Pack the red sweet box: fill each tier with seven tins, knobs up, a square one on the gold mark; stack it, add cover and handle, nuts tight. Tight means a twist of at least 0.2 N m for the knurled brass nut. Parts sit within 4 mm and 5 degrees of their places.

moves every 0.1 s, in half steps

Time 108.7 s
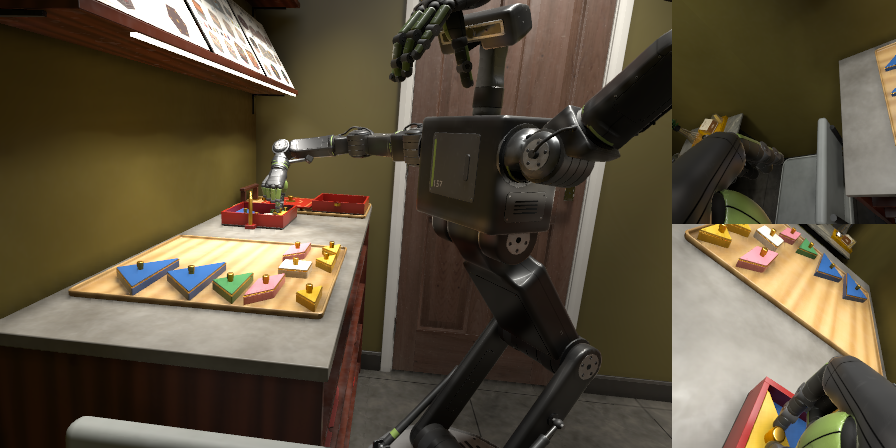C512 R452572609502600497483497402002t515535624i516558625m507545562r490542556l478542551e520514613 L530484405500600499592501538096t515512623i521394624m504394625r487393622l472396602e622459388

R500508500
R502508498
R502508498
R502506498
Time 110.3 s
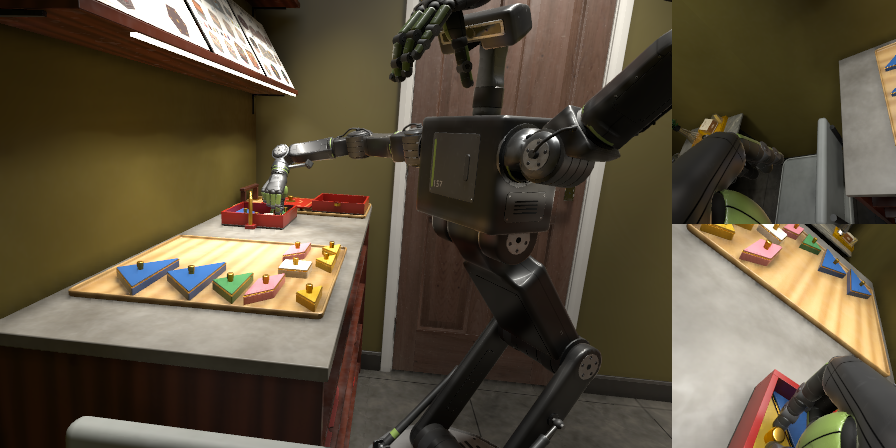C512 R452576608502600497483497402002t515535624i516558625m507545562r490543556l478542551e520515613 L530484405500600499592501538096t515512623i521394624m504394625r487393622l472396602e622459388

Rt500504499i500496499
Rt500499500i500501500
R502498498t500497500i500503500
Rt500497500i500503500
hold
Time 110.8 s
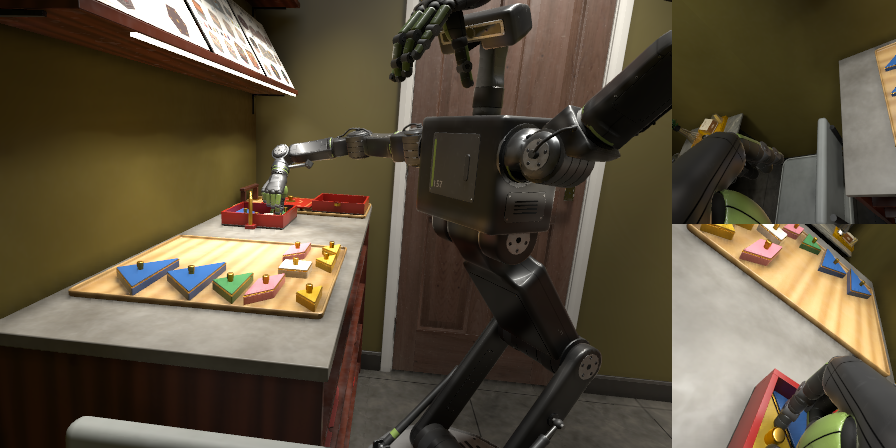C512 R452577609502600497483497402006t515532624i516561625m507545562r490543556l478542551e520515613 L530484405500600499592501538096t515512623i521394624m504394625r487393622l472396602e622459388

Ri500502500m500500502r500499501l500499501
Rm500497504r500498504
Rm500497506r500499504l501498505
Ri499500500m500499504r500499507l500499503
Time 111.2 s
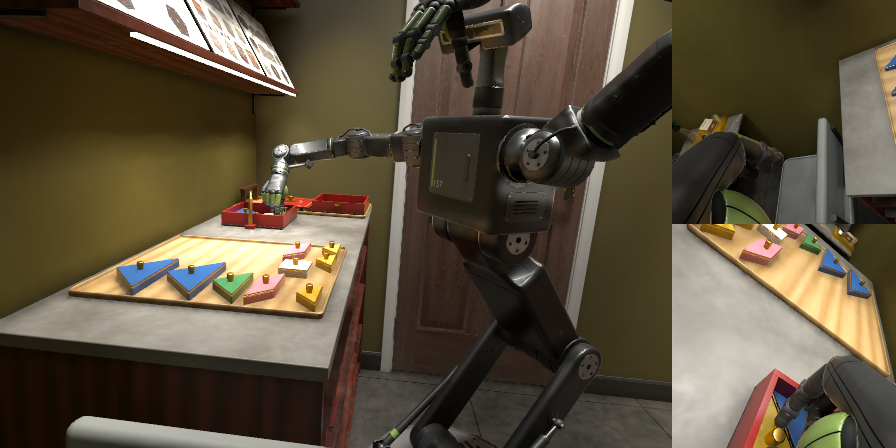C512 R452577609502600497483497402006t515531624i516563625m507543567r490541560l478540554e520515613 L530484405500600499592501538096t515512623i521394624m504394625r487393622l472396602e622459388

Rm500500504l501498506
Rt500496500i499503500r500499505
R502488498502500500500i500504500r500500502l501499504
R501476496504500501500t500496500m500500502r500500502
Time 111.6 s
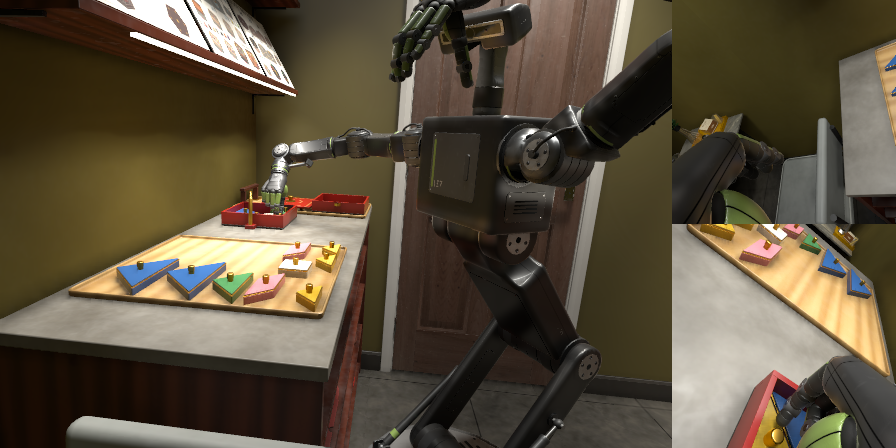C512 R452575608502600497483498402011t515528624i515566625m507543570r490540565l479539559e520514613 L530484405500600499592501538096t515512623i521394624m504394625r487393622l472396602e622459388

R502462491504500501500m500500502
R505450483502500502500m500500502
R512446463501500504500m500500502
R518450442501500506500
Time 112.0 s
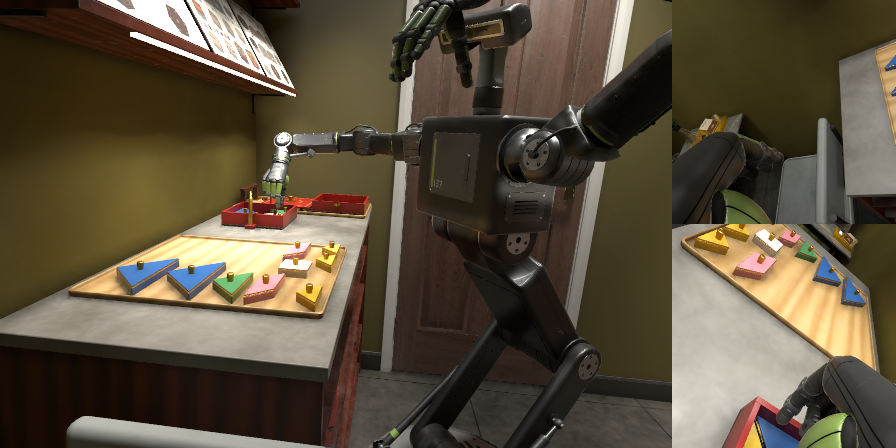C512 R454566603500600499483499402013t515527624i515567626m507543573r490540566l479539559e525512615 L530484405500600499592500538096t515512623i521394624m504394625r487393622l472396602e622459388

R522464423502498510500m499501502
R526482410502498510500
R529494405502500510500
R529498403500500510500
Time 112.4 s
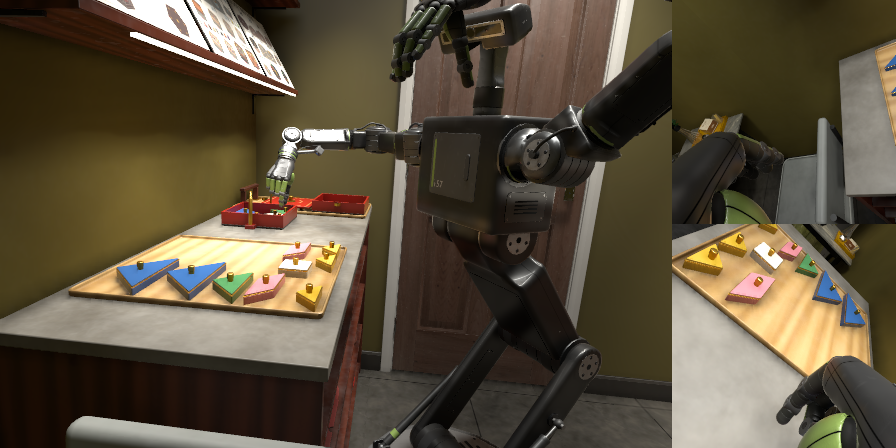C512 R459562584493600502483500401014t515527624i515567626m506544574r490540566l479539559e535510619 L530484405500600499592501538096t515512623i521394624m504394625r487393622l472396602e622459388

R529498403500500512500e528502509
R527498404500500512500
R527498404500498512500
R527498404500498510500
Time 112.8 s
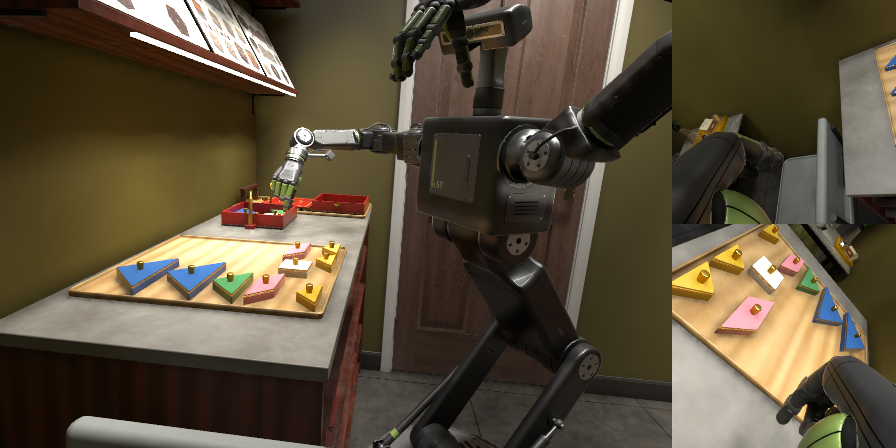C512 R465562564484599502484500401014t515527624i515567626m506544574r490540566l479539559e539510620 L530484405500600499592501538096t515512623i521394624m504394625r487393622l472396602e622459388

R527498404500500510500
R527498402500500512500
R527498404500498512500
R527500404502498510500
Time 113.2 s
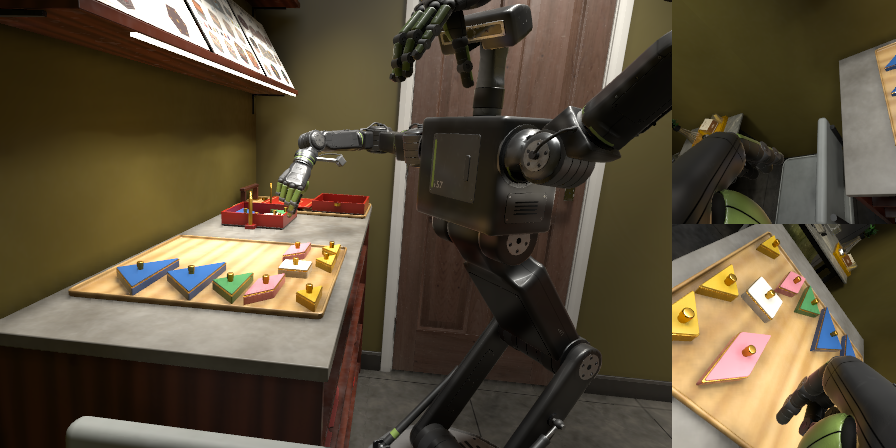C512 R470562543476597503485499401014t515527624i515567626m506544574r490540566l479539559e535510619 L530484405500600499592501538096t515512623i521394624m504394625r487393622l472396602e622459388

R527500405502500510500
R527498405500500512500
R525506414500500510500
R520516429499500508500
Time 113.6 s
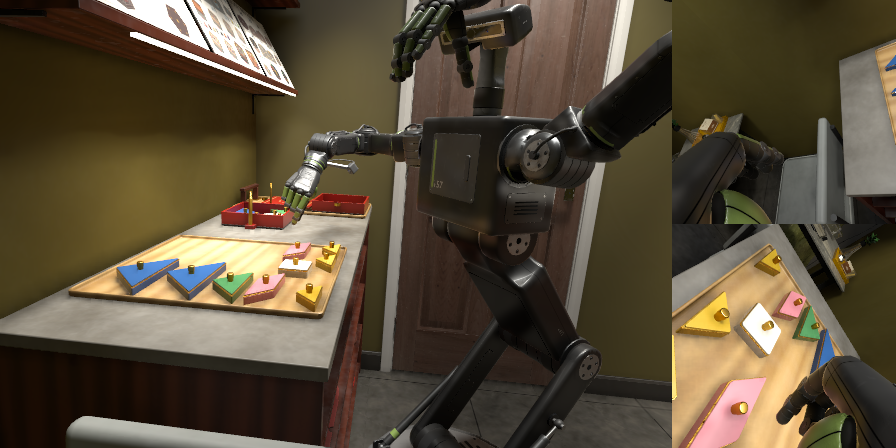C512 R475563524468595504485499401014t515527624i515567626m506544574r490540566l479539559e524513615 L530484405500600499592501538096t515512623i521394624m504394625r487393622l472396602e622459388

R513524451501500506500
R509530470501500504500
R505526485
R502516491
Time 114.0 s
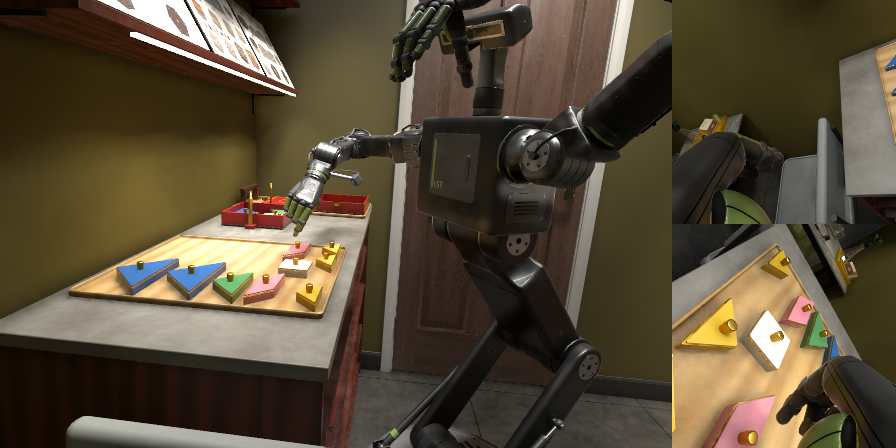C512 R476569518466594505485499401014t515527624i515567626m506544574r490540566l479539559e517515611 L530484405500600499592501538096t515512623i521394624m504394625r487393622l472396602e622459388

R501506496
hold
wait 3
R500500502
hold
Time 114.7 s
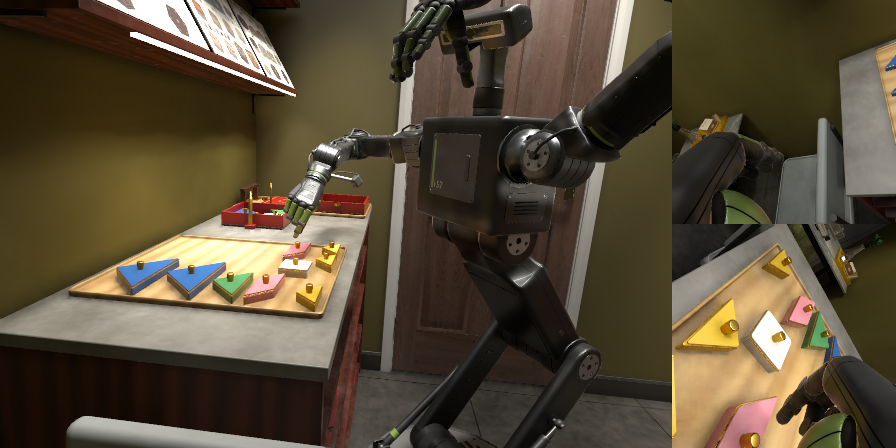C512 R476570518466594504485499401014t515527624i515567626m506544574r490540566l479539559e517516611 L530484405500600499592501538096t515512623i521394624m504394625r487393622l472396602e622459388

hold
hold
R500504500
R500508502
R500514502
